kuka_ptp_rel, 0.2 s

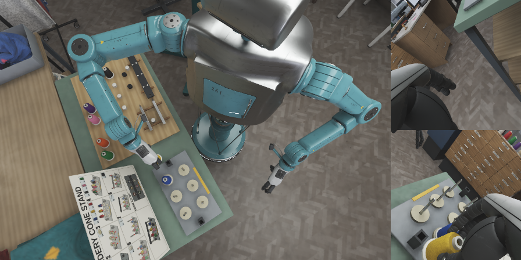R joints 91 59 -102 112 91 -41 -15, 442 -184 156, 0 0 -100, 44 90 0, 29, tips 16 23 124, 21 67 125, 4 67 126. L joints -31 52 -8 128 7 -48 48, 294 325 -14, 0 0 -100, -100 0 0, 96, tips 15 12 123, 21 -106 124, 4 -106 125. Torso joints 358. Base. Camera 477 44 928, -27 -15 -95, -41 91 -3

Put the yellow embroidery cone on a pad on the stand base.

R: PTP_REL {A1 1.07, A2 -8.37, A3 0.42, A4 -6.62, A5 0.90, A6 -0.50, A7 2.24}
R: GRIP(14.6)
L: PTP_REL {A1 0.12, A2 -0.15, A3 -0.20, A4 -0.28, A5 -0.11, A6 0.15, A7 -0.07}
SET_torso({t1 1.4})
